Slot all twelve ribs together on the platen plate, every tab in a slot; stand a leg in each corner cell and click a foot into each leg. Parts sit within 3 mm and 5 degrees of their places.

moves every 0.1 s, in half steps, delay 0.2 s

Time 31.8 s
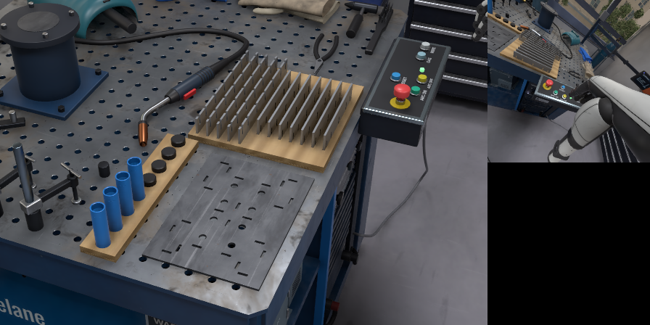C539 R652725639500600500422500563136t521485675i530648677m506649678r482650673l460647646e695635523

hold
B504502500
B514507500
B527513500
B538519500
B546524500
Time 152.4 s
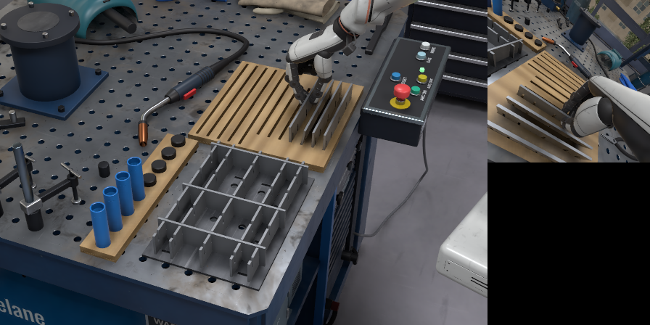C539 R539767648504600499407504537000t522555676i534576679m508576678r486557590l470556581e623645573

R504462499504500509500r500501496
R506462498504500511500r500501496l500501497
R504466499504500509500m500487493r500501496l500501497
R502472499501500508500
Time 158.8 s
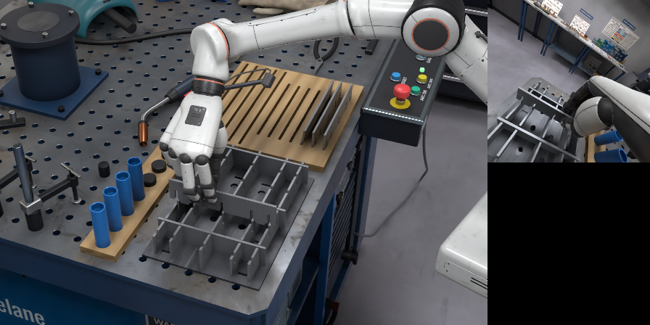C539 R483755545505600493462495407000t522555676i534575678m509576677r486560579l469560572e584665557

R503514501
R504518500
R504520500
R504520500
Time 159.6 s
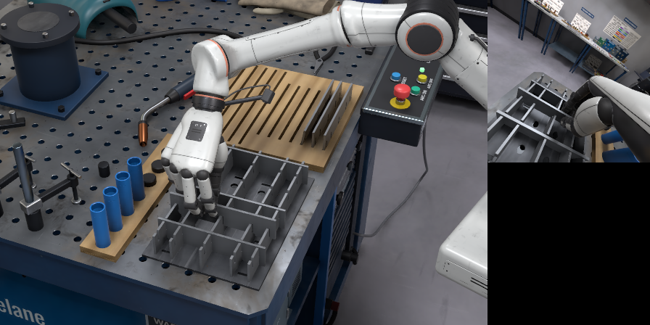C539 R483764545506600493463495407000t522556676i534575678m509576677r486560579l469560572e581668557

R505510502
R505506502
R503502503
R503502501
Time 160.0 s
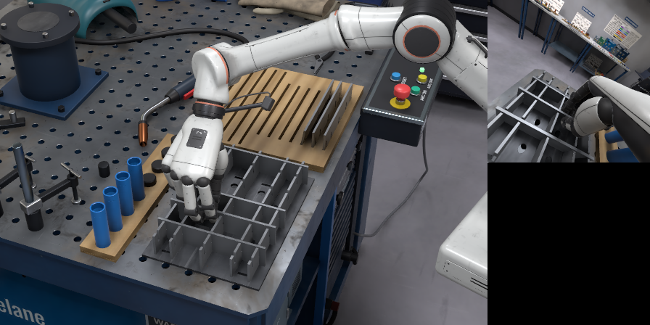C539 R483768545505600493463495407000t522556676i534576679m509576677r486560579l469560572e581669558

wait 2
R503498503t503522492i497487495m499490496r500501500
Rt501508498i499496499m500497499
Rt500499500i500501500m500501500r500499500
R504500500t500499500r500499500
R504500500t500498499i500501499m500501499
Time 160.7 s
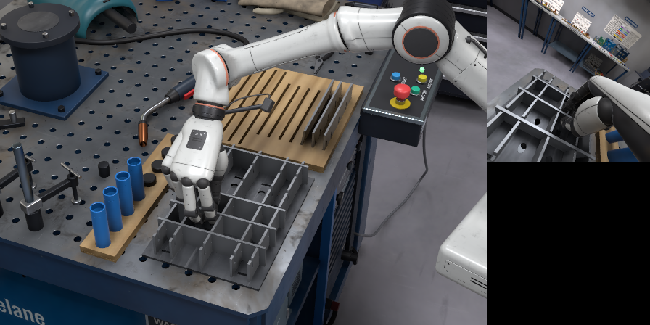C539 R483768545505600493463495407001t522555677i534577679m509577678r486560579l469560572e581669558

Rt500498499i500502499m500502499
Rt500496500i499503500m500503500
Rt500497500i499503500m500503500
R503496501t500499500i500503500r500500501l500499501
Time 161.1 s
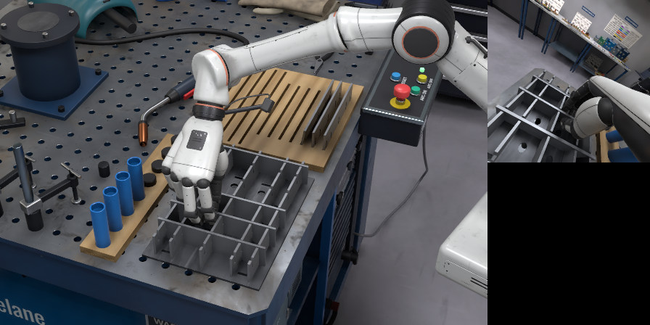C539 R483769545506600493463495407006t522552676i534580678m509580677r486559579l469560572e580670558

R502488499r500500505l501498505
R502476499t500500501i500501500r500499505l502496506
R504460500r500498510l501498507
R507448506l500499504
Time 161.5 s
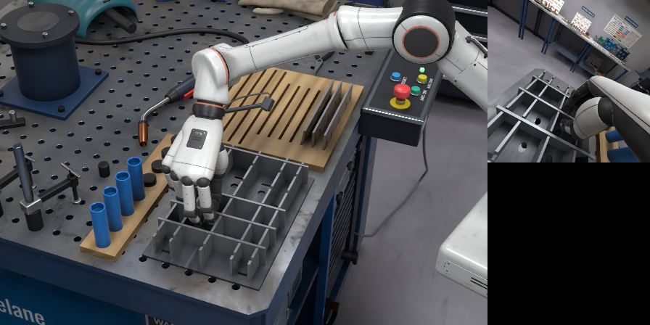C539 R483766545506600493462495407010t522551676i534582678m509582677r486559584l469557576e581669558

R520444529502506499500r500500505l500500502
R536448553502512499500r500500503l500500502
R548466572502522499500r500500503l501500502
R552484578502532499500l501500502
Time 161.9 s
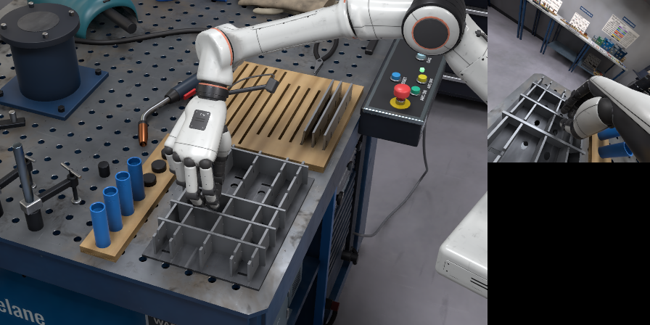C539 R487756551505600493458496409010t522550677i534582678m509582677r486558591l469556580e587662558

R552496576501536497500l501500503
R551498575503538497500
R548498572504538499500
R549496571506538498500
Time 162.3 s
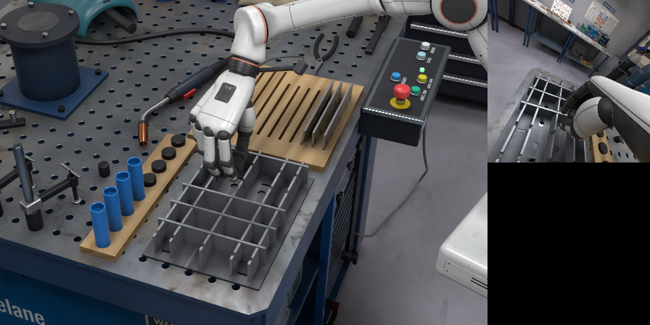C539 R498754568505600493436497423010t522550677i534582678m509582677r486557594l470556584e599653562

R549496571506536498500
R550496573504536499500
R548498573504536499500
R548498572506536498500
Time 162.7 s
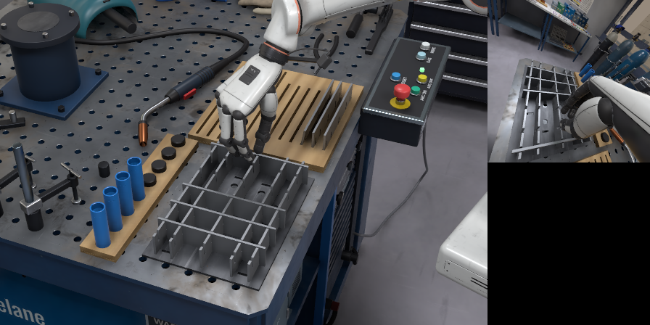C539 R508754584504600494417499444010t522550677i534582678m509582677r486557594l470556584e610647562

R549498571506538498500
R549498571506538498500
R548498572506536498500
R547498570506536498500
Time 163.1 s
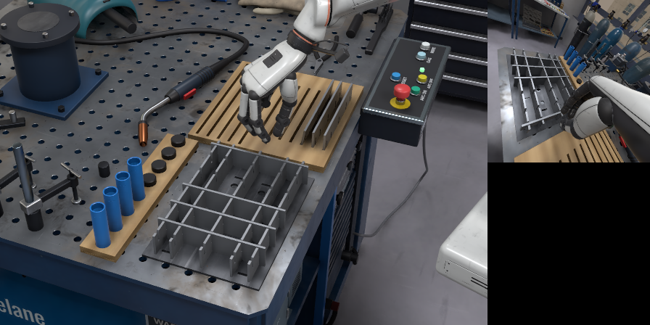C539 R518754600503600495404501471010t522550677i534582678m509582677r486557594l470556584e619643562

R548498572506538498500
R547498570504536499500
R548498572506536498500
R548498572505538496500
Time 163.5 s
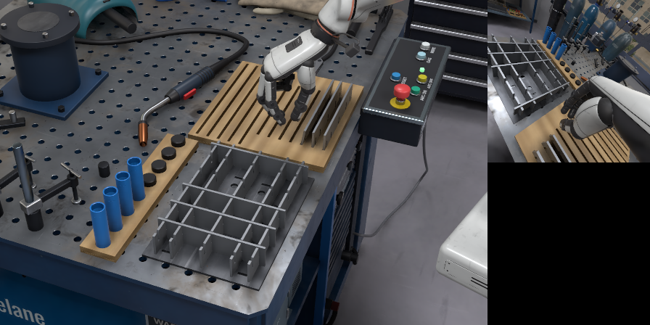C539 R527754615502600496400502499010t522550677i534582678m509582677r486557594l470556584e625641561

R548498572506536498500
R549498575506536498500
R552498576506530498500
R549498575504522499500
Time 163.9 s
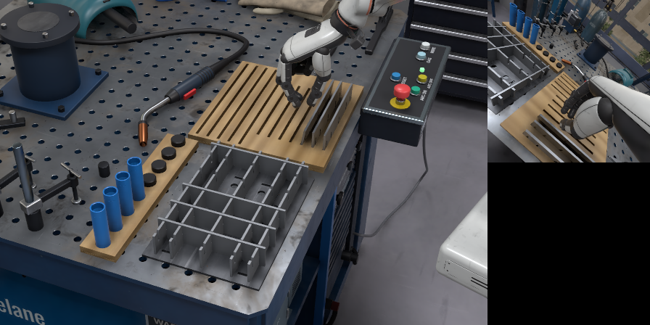C539 R538754632503600497404503527010t522550677i534582678m509582677r486557594l470556584e629640561

R539504560503512497500
R526512539
R514514518
R505512507
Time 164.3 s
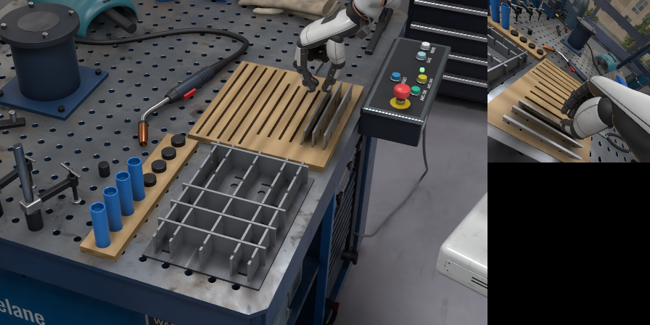C539 R546755645503600498407504537010t522550677i534582678m509582677r486557594l470556584e630641565

R502508499
R501504497
R501502497
hold
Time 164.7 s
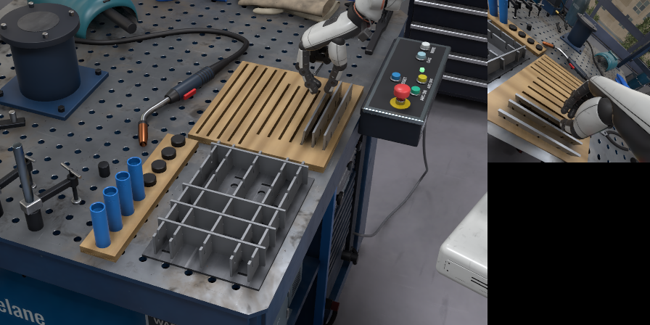C539 R547757646504600498407504537010t522550677i534582678m509582677r486557594l470556584e629641566

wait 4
R499498498
hold
hold
hold
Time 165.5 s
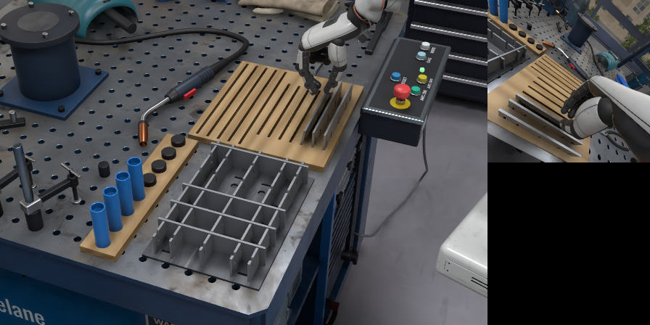C539 R546758646504600499407504537010t522550677i534582678m509582677r486557594l470556584e629641567

R501514497
R503530497501500502500
R502536499
R498532501
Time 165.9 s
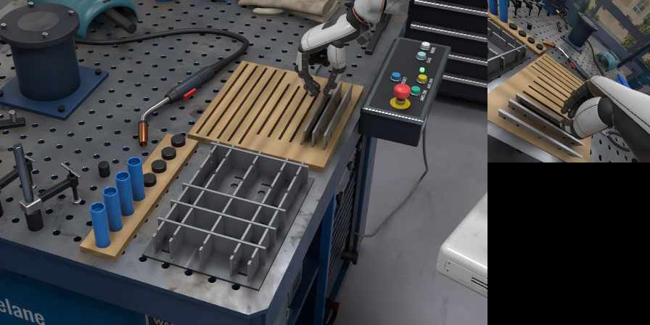C539 R546761645504600499407504537010t522550677i534582678m509582677r486557594l470556584e628642568

R497526499
R499516498
R502506499
Rt499500500
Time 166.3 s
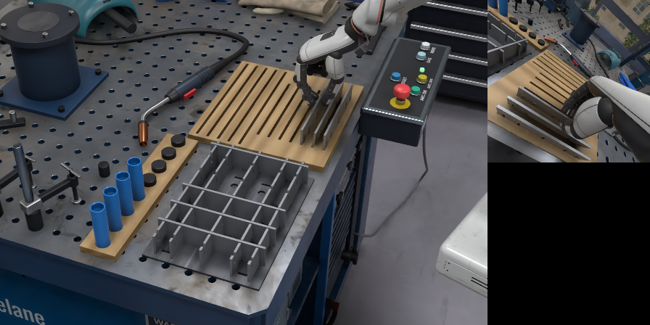C539 R546767646504600499407504537010t522551677i534582678m509582677r486557594l470556584e626643570

hold
Rt500504500i500496500m499498501
Rt500506500i500494500m499496501
Ri500494500
Rt500501500i500494500m500494500
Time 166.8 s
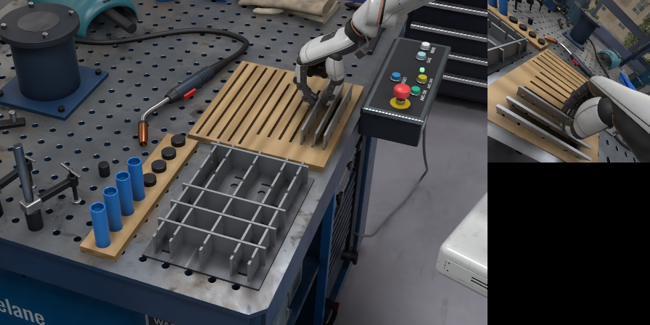C539 R546767646503600499407504537008t521552677i534581679m509581678r486557594l470556584e626643570

Rt500503499i500498499m500499499
Rt501514495i498493497m500495497r500500498l500500499
R502496499t503527490i497489495m499491495r500500496l500500496
R500488500t504533486i496484493m499487493l501500496
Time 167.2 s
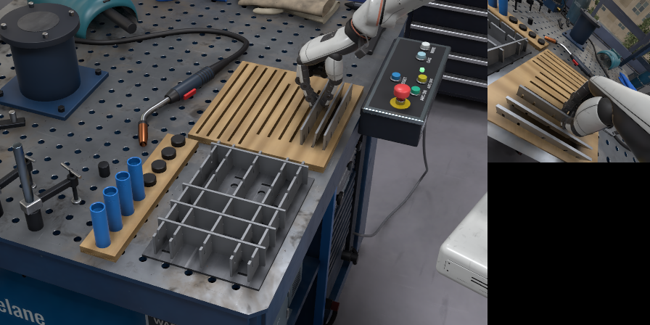C539 R546767646503600499407503537002t521553677i534576679m509577678r486557594l470556584e626643570

R500478500t504531487r500500496l501501496
R502468499502500506500m499486493r500500496l501501497
R504462499504500509500r500500496l501501497
R506462498504500511500r500501496l500501497
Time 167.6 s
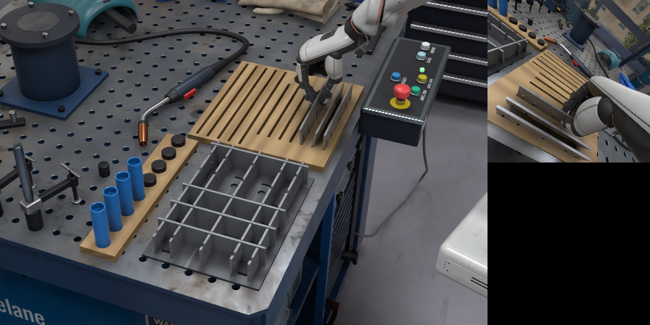C539 R545765646503600499407503537000t521557676i534576678m508577677r486557589l470557580e627642569

R504466499504500509500m500487494r499501496l500501497
R504474499500500506500
R502480499500500504500r499501496l500501497
hold
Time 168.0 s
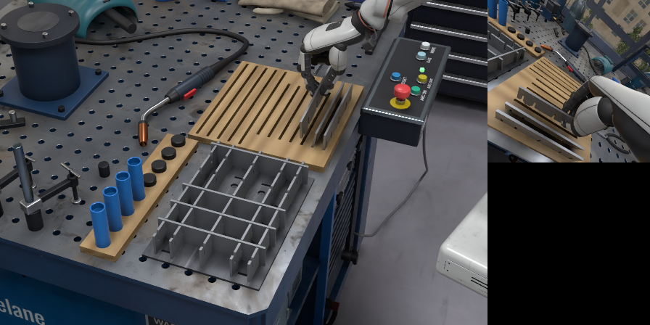C539 R546758646496600503407495537000t521556676i534576678m509577677r486558584l470558576e631640565

R501494497
Rr500502498l500501499
hold
R502492499
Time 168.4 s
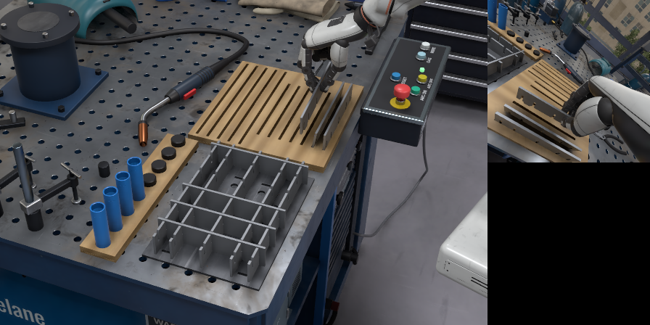C539 R545756646495600503407494537000t522556676i534576678m509577677r486559580l469559573e631640564

R502476499
R500456496
R492436484498500501500
R479430468498498501500
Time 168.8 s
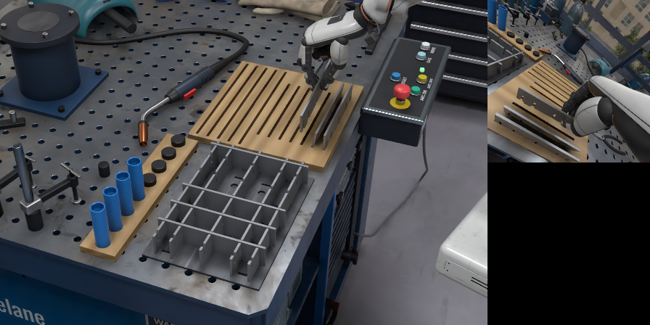C539 R545752645494600503407494537000t522556676i534576678m509577677r486560580l469560573e632639563

R464446447498488501500
R454470432497476499500
R455488436497468499500
R462494446496464500500
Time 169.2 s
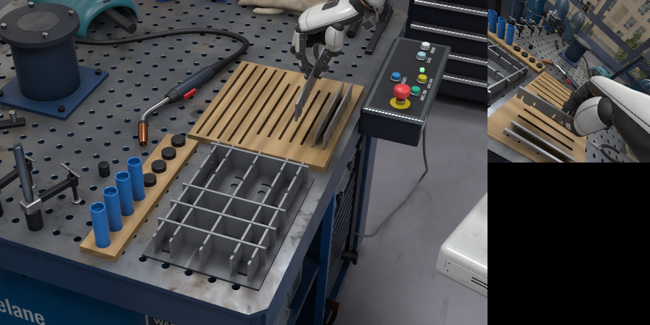C539 R538742635495600501404494528000t522556676i534576678m509577677r486560580l469560573e634638557

R468496450496462501500
R468498450496462501500
R466496451494462500500
R466496451494464500500
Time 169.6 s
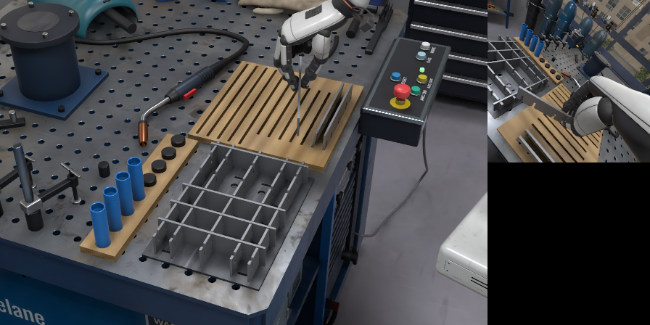C539 R530741624496600500400496501000t522556676i534576678m509577677r486560580l469560573e630639559

R466498451496464500500
R468498450496462500500
R466496451494462500500
R466496451494462502500
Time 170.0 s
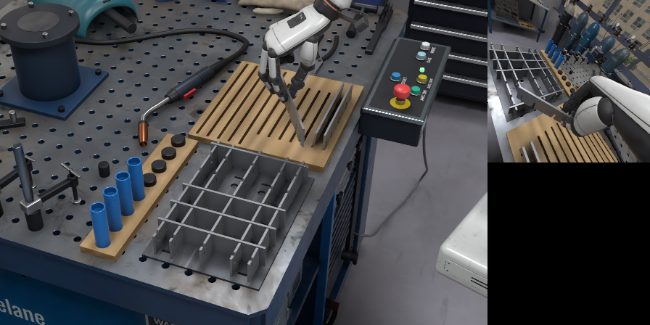C539 R523742613498600497404497473000t522556676i534576678m509577677r486560580l469560573e624641563

R468496450496464501500
R468496450496464500500
R466496451496464500500
R466498451494462500500
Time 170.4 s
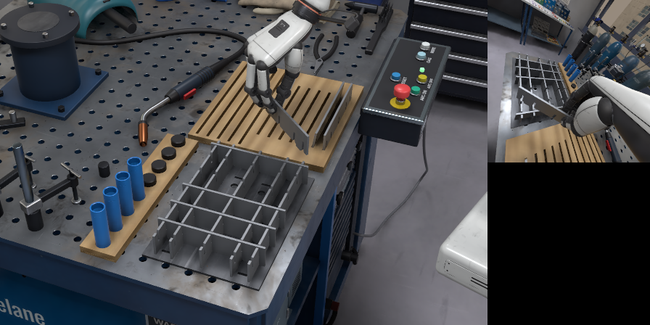C539 R515741602499600494415496448000t522556676i534576678m509577677r486560580l469560573e616645566

R466498451496464500500
R466496453495464498500
R468496450495464498500
R465498449496464500500
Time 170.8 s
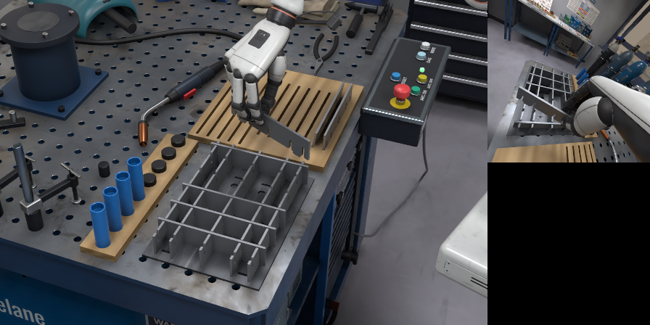C539 R507741591502600492433496426000t522556676i534576678m509577677r486560580l469560573e606651568

R464498446496464500500
R463502444496466500500
R463520444497474499500
R464536446497484499500
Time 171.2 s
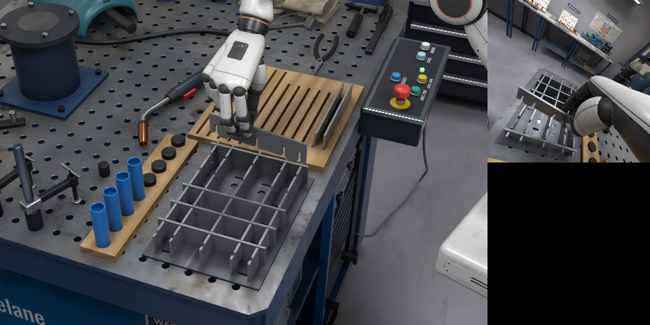C539 R499742580504600491455494411000t522556676i534576678m509577677r486560580l469560573e595659569

R478540466
R496534491
R505522502
R505512502
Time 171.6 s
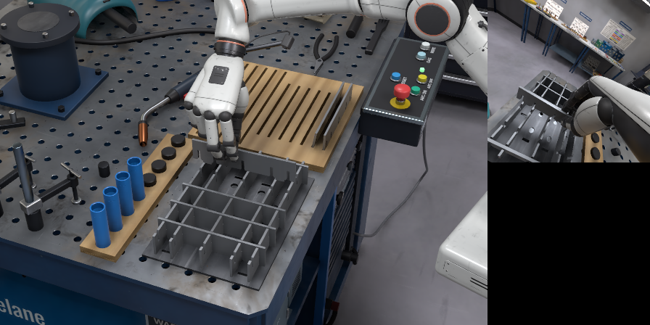C539 R494751572506599491462494408000t522556676i534576678m509577677r486560580l469560573e588665568

R503504501
R503502501
hold
hold
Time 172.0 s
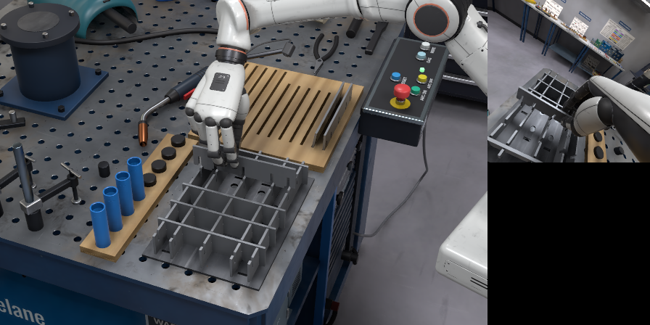C539 R494754572506599491462494408000t522556676i534576678m509577677r486560580l469560573e588665568

hold
hold
hold
R504496500
hold
hold
R504494500
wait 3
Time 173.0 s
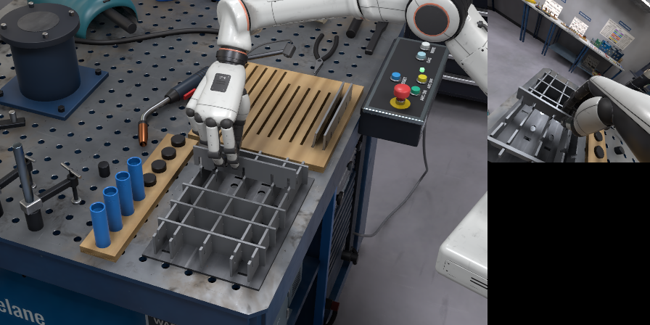C539 R494754572505599491462494408000t522556676i534576678m509577677r486560580l469560573e589665568

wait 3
R502496499500498500500
R502496499501498502500
hold
R504496499503500501500
R504500499
